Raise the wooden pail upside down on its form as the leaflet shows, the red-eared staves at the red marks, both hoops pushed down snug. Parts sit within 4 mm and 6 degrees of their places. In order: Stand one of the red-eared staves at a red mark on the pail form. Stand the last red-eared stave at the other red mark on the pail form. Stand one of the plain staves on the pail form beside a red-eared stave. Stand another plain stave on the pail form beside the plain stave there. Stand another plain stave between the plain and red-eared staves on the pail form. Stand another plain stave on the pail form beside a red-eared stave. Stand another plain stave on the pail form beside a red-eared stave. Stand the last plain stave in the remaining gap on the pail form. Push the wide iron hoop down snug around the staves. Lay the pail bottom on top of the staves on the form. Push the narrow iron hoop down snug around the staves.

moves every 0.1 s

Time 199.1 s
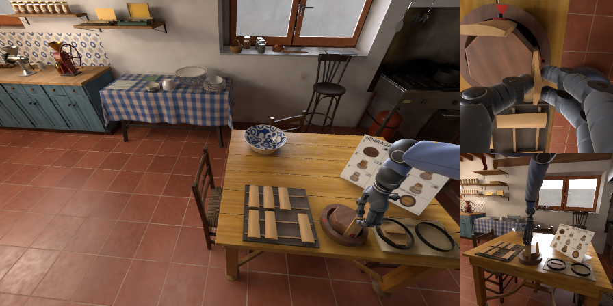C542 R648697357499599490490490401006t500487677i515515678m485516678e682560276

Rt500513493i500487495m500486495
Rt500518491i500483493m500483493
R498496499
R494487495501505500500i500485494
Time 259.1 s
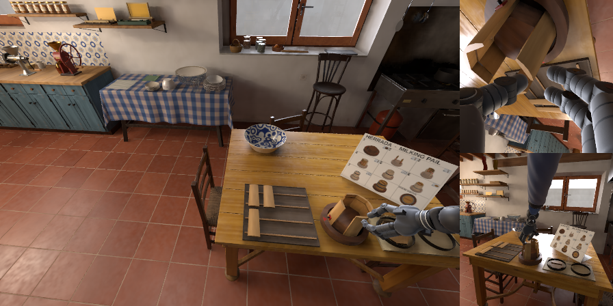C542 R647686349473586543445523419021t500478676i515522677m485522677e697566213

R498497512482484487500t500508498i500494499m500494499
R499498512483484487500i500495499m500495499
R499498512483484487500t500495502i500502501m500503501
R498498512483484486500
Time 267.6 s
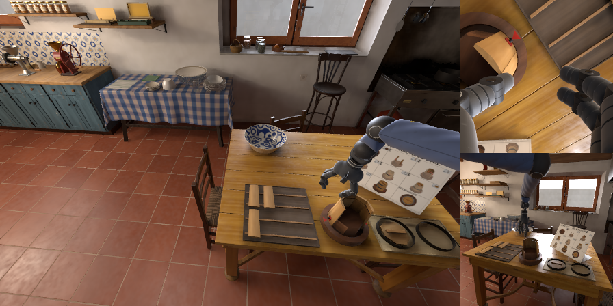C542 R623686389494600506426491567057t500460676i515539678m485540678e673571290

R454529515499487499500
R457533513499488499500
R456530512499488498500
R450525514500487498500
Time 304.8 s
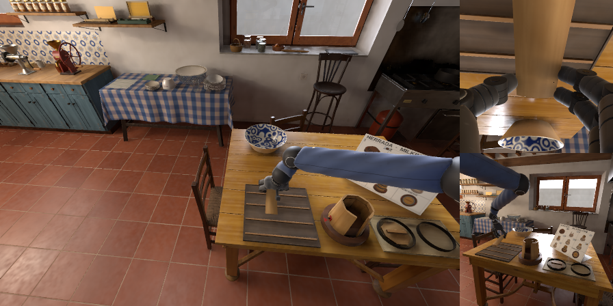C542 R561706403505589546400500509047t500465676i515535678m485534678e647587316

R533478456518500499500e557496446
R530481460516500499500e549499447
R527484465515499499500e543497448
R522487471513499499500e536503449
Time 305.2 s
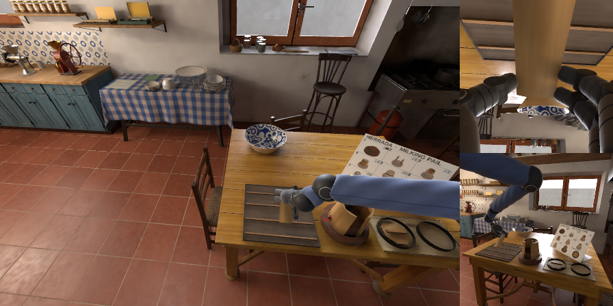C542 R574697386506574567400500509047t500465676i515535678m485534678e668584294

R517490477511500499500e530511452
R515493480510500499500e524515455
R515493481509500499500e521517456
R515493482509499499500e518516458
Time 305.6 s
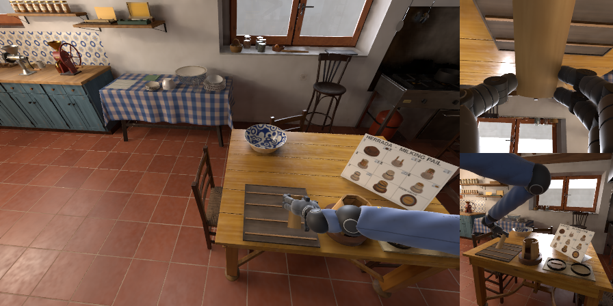C542 R582693377507565576400500510047t500465676i515535678m485534678e679590275

R514495482509499499500e513519462
R514497482510500499500e509524464
R515499482510500499500e506529464
R516500482510500498500e504527467
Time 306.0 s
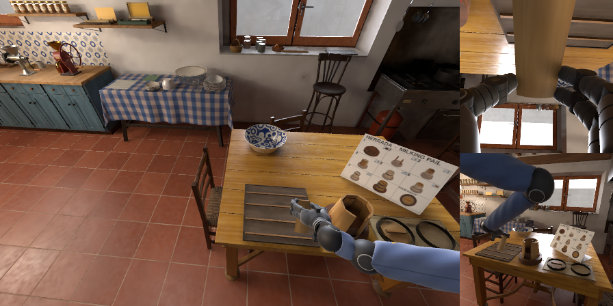C542 R588691369507555583400499509047t500465676i515535678m485534678e683599259

R515500482510500498500
R518500478513500498500
R524502470516500498500
R532502463519500498500e502523458
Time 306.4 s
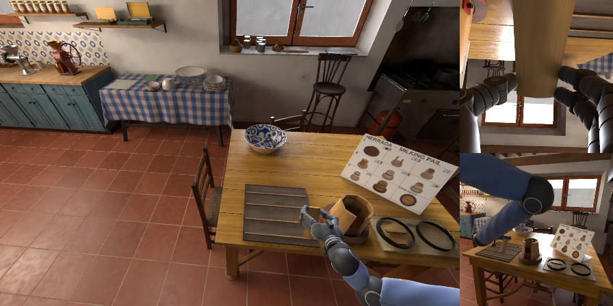C542 R597691359508541591400499509047t500465676i515535678m485534678e685608245

R538502460521501497500e504517457
R545502461521501496500e502514458
R551504468521501497500e502509464
R554505479520500497500
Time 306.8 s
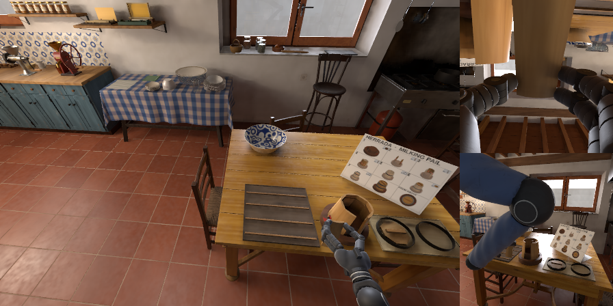C542 R617691343509513599400499509047t500465676i515535678m485534678e686613228

R554505490517500497500e499509472
R553505499514501498500
R546505506511501499500e496511487
R538505512509500499500e494515488
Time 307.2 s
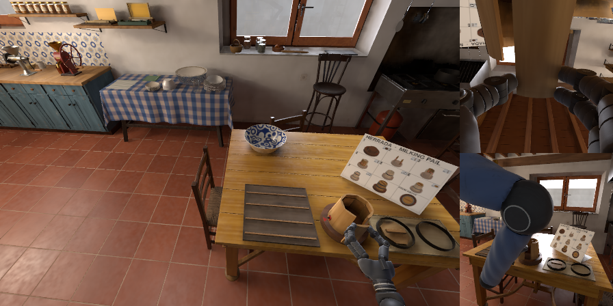C542 R640693343509491599400499509047t500465676i515535678m485534678e685616219

R524506515505501499500e493516490
R510505517e493514495
R502502513500501499500e496509498
hold
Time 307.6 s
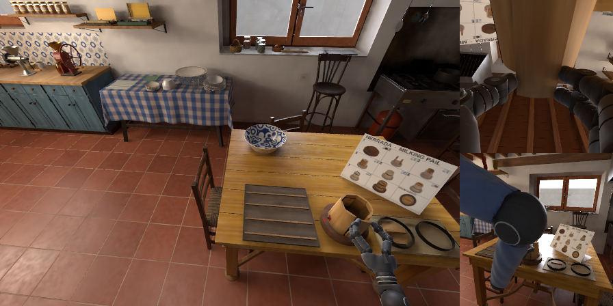C542 R647696349509486599400499509047t500465676i515535678m485534678e683622216

hold
hold
hold
R498499502
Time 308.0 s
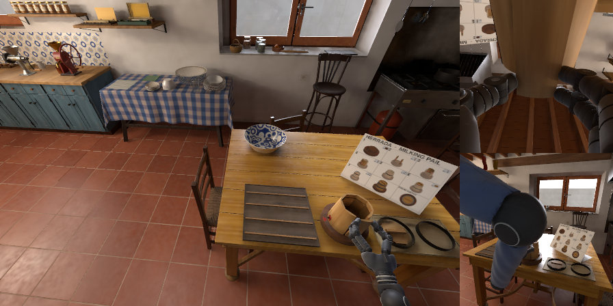C542 R647696349510487599400500510047t500465676i515535678m485534678e683621216

R498499504e497505498
R498500504501501499500e495509496
R498501501502501499500e494512497
R498502500503500500500e494512497
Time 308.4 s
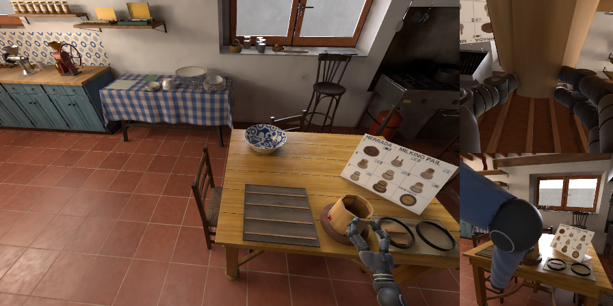C542 R647697351510485598401500510047t500465676i515535678m485534678e681625215

R499503500e495509496
R499504499e495508495
R499503499e496507494
R499503499e497506494
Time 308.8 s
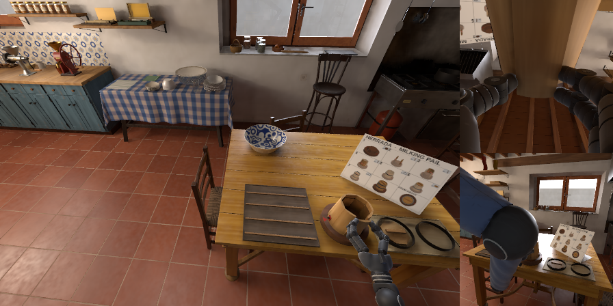C542 R647699351510484598401500510047t500465676i515535678m485535678e679629213

R498502500e497506494
R498500500e498504495
hold
R499498500
hold
Rt500513497
Rt500506499i500495499m500495499
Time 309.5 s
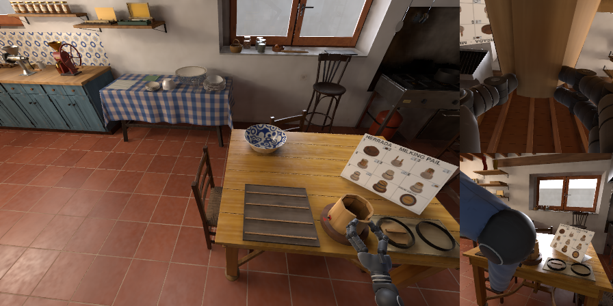C542 R647700351510484598401500510047t500465676i515535678m485535678e678630211

Rt500499500i500501500m500501500
Rt500498500i500502500m500502500
Rt500498500i500503500m500503500
Rt500497500i500504500m500503500
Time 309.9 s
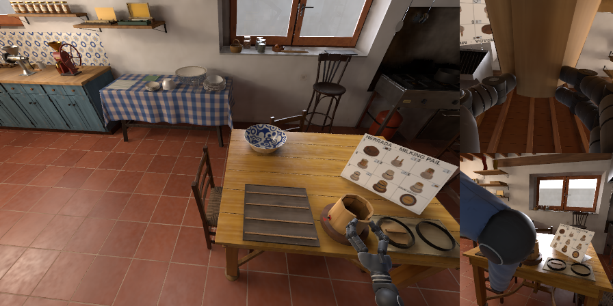C542 R647700351510484598401500510051t500463677i515537678m485537678e678630211

Ri500503500m500503500
Rt500497500
R499499499
hold
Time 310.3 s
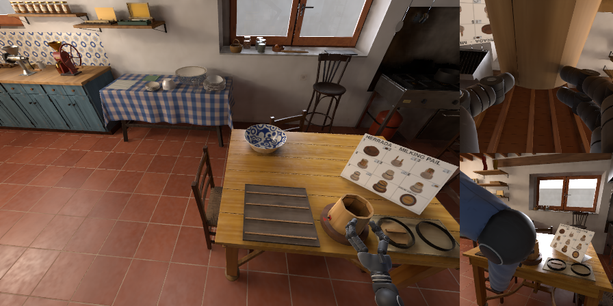C542 R647700351510484598401500510057t500460677i515539678m485539678e678630211

hold
R499499497499500499500
R502501483497499499500
R507502470495498498500
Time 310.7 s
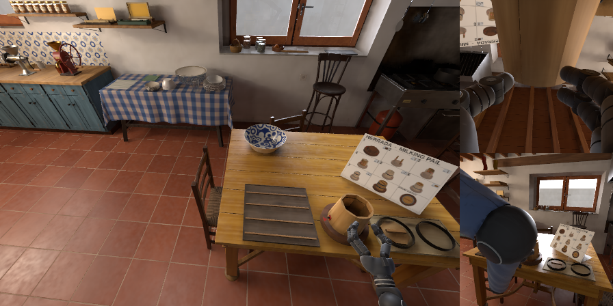C542 R648701346509487599400501509057t500459677i515539678m485539678e679628209

R521499474488496496500
R534497486482493494500
R541495494479492493500
R543495497476492493500t500497500i500503500m500503500
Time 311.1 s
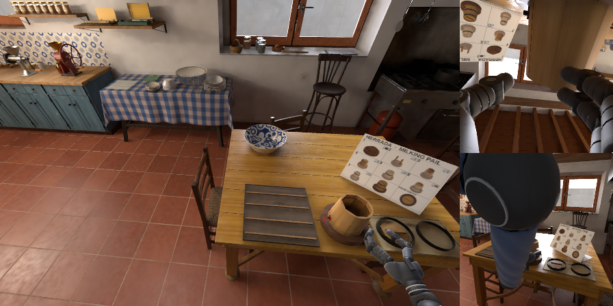C542 R662701341500512599401511499058t500459677i515540678m485539678e688606198

R545493497475492493500t500489500i500511500m500511500e516434475
R546493497475491493500t500481500i500519500m500519500e511442478
R544494498475491494500t500475500i500525500m500525500e507453483
R542495499475492493500t500476500i500527500m500526500
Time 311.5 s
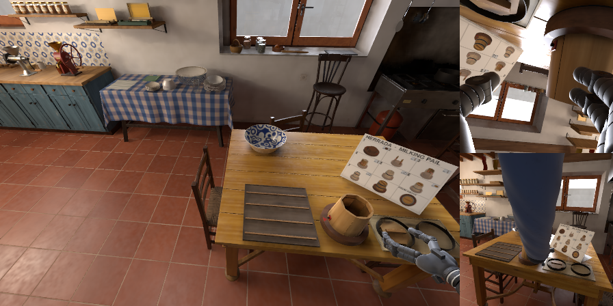C542 R682701339492546588403518482102t500437677i515561679m485561678e693583188

R538497503475492493500t500473500i500527500m500522501
R534501508474492493500t500479501i500522500m500523500
R526505514474492493500i500515500
R520508519475492493500t500494500i500507499m500510499
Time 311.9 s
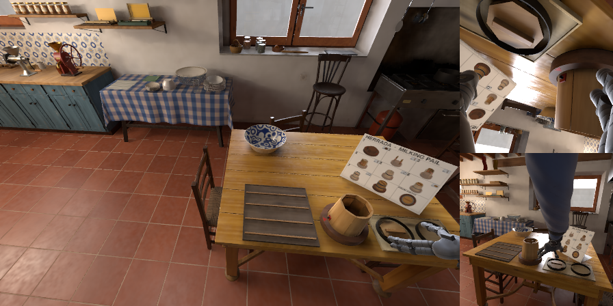C542 R695704343488575565409518463152t500412678i515589678m485588678e695577194

R516511522475492493500t500494499
R514512523475493492500t500497499m500501500
R512512523475493492500
R511511523476493492500
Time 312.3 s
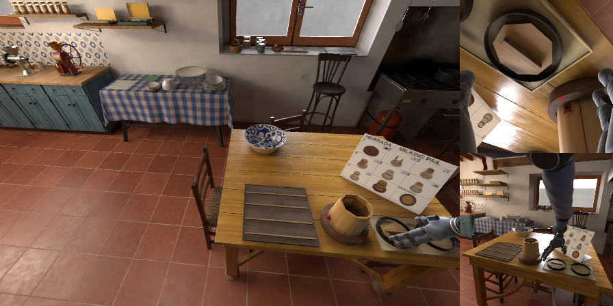C542 R702711351491593534415511448152t500409677i515590678m485590678e695580220

R510511522478494493500
R509511520479494493500
R508509518482494493500
R506507515485496494500
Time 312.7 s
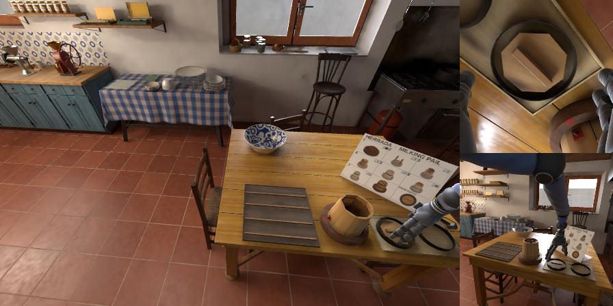C542 R708717357497600507421502438152t500409677i515590678m485590678e689582252

R503504509489498496500
R500500505
hold
R498498500500499499500
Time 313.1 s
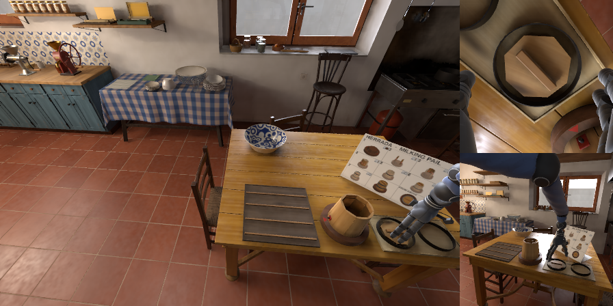C542 R709718359499600500422499437152t500409677i515590678m485590678e685582263

hold
hold
hold
hold
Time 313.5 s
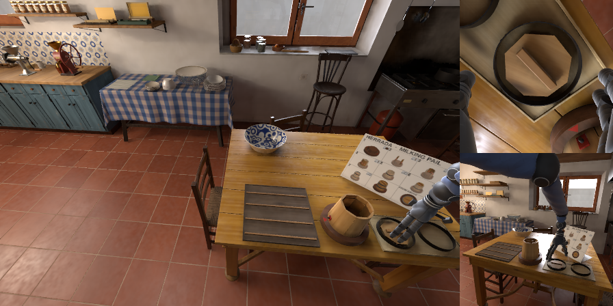C542 R709718359499600500423500437152t500409677i515590678m485590678e685582264

Rt500496498i500504499m500504498
Rt500487492i500513493m500513493
Rt500477485i500522487m500523487
Rt500477482i500524484m500524484
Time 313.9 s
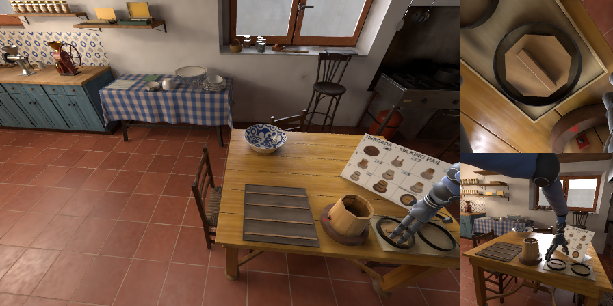C542 R709718359500600500423500437152t500392667i515605669m485606670e685582264

Rt500483487i500518488m500517488
Rt500492493m500509493
hold
Ri500501499
Rt500506506i500496502m500497502
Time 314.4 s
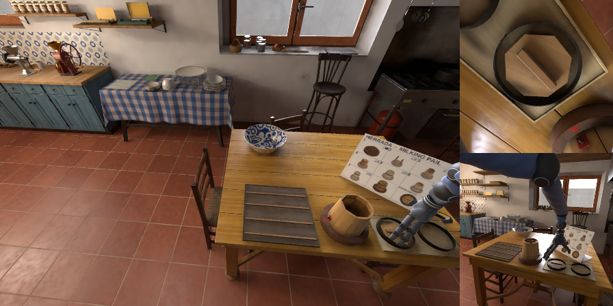C542 R709718359500600500423500437152t500381657i515618660m485618660e685582264

R498503499t500514512i500487508m500487508
R498508499t500515512
R498511500t500517511i500489507m500490506
R498511500t500508505i500488508m500489507
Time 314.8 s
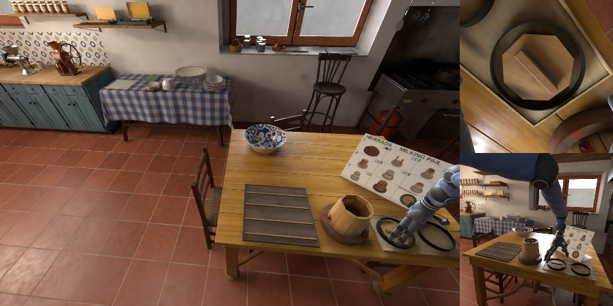C542 R708722360499600500423500437152t500399671i515605669m485606668e684584265

R498511499t500505503i500488508m500488508
R498510499t500502502m500490507
R498510500t500503502i500496503m500497503
R498509500t500504502i500498502m500497502
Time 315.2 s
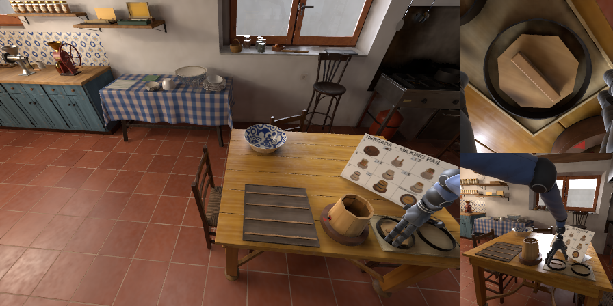C542 R708728360499600500423500437152t500402673i515595676m485596675e683588267

R498508499i500497501m500497501
R498507499t500501501i500498501m500498501
R499506499t500502501i500496502m500496502
R499504499t500500501i500501500m500501500
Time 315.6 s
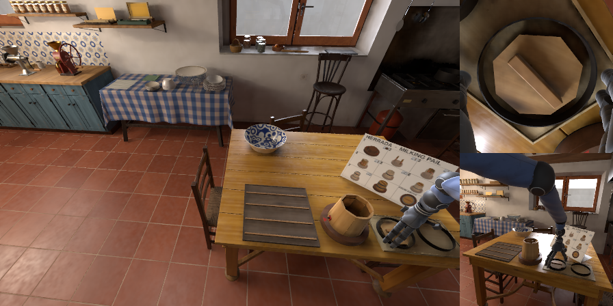C542 R708732359499600500423499437152t500405675i515592677m485593677e682590268

R499503499
R498502500m500501499
hold
R498499499
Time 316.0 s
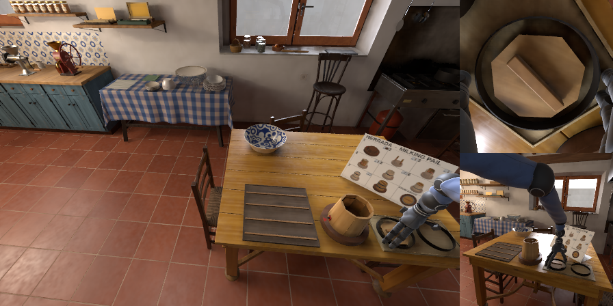C542 R708733360499600500423500437152t500404675i515594677m485593676e681591268

Rt500507501i500495501m500498501
R499498499t500508501i500493501m500490502
Ri500495501
Rt500505500i500494500
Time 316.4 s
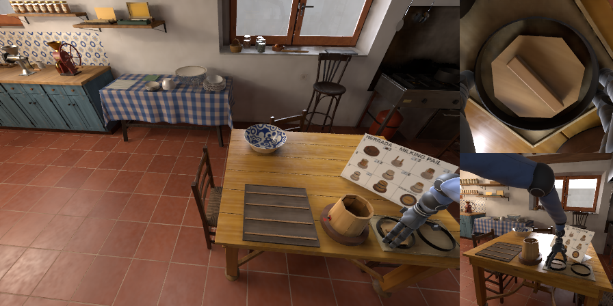C542 R708733359500600500423500437152t500411676i515587678m485586678e681591268

Rt500502502i500498501m500499501
Rt500508503i500494502m500494502
Rt500515505i500490504m500489504
Rt500517505i500488504m500487504
Rt500517505i500487504m500486504
Rt500516504
Ri500488503
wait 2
R498488499
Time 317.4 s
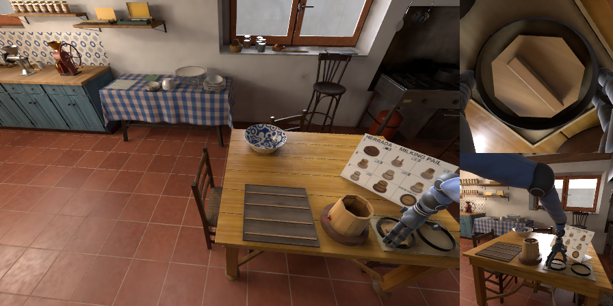C542 R708733360499600500423500437150t500413677i515585679m485585678e681591268

R498475499
R496462500
R493454500
R488447502
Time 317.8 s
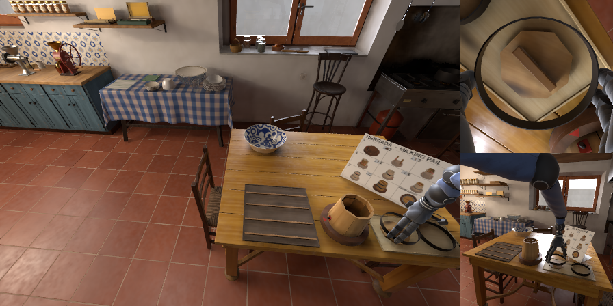C542 R706719360500600501423500437150t500413677i515585679m485585678e685583263

R484444502
R482443503e505475499
R480445504e503475501
R471451506e501474507
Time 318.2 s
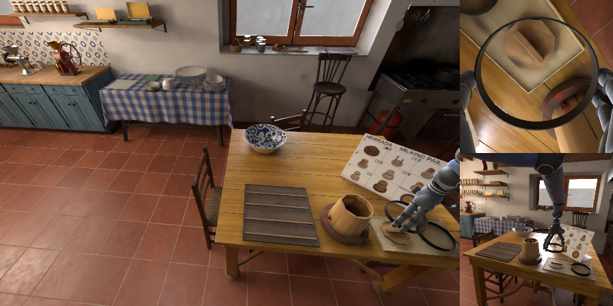C542 R699695361500600501423501437150t500413677i515585679m485585678e689571258

R461459507e498471511
R452474509e495475517
R446488511e493487522
R442500511e491500522
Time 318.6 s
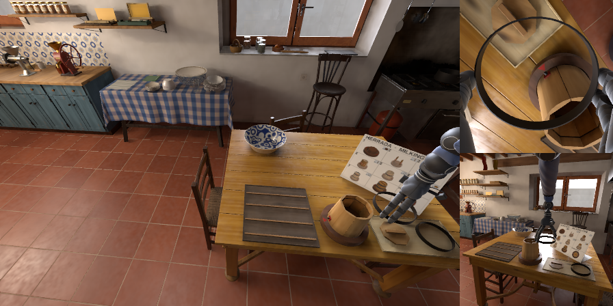C542 R680684365500600501422501437150t500413677i515585679m485585678e688561263

R443501511
R447503510
R451503509
R461501507
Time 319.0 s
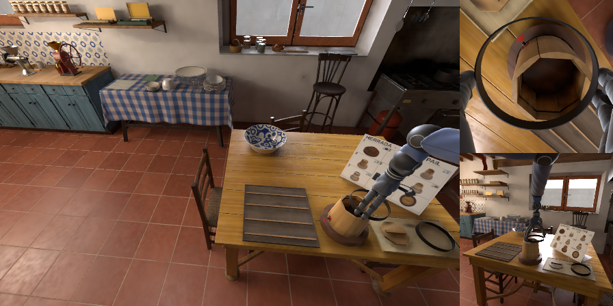C542 R657686370500600500422500437150t500413677i515585679m485585678e684564271

R472500504
R484499501
hold
hold
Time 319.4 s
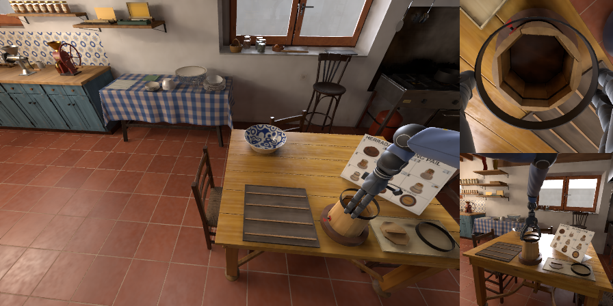C542 R649687371500600500423500437150t500413677i515585679m485585678e683565274

hold
R499501500
R499505499500500501500
R499509499
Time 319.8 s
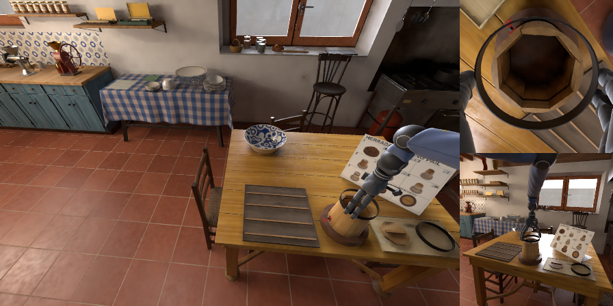C542 R649689371499600500423499437150t500413677i515585679m485585678e682566275

R499511500e498505504
R499514500
R500515500
R500516500
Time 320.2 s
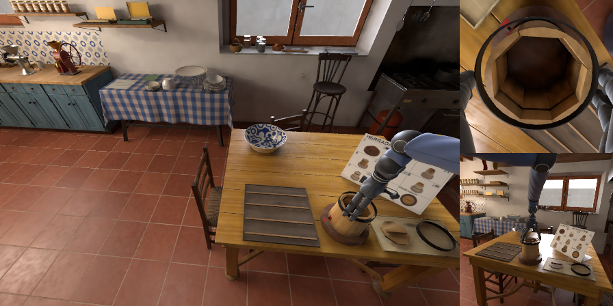C542 R650694372499600500423499437150t500413677i515585679m485585678e682567276

R499516500
R498514499
R498511499
R499509499
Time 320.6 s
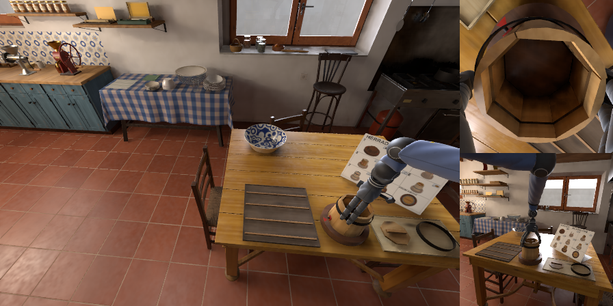C542 R650701372499600500423499437150t500413677i515585679m485585678e681571277

R499505500
R499501500
hold
hold
R499499500t500508503i500494502m500493502
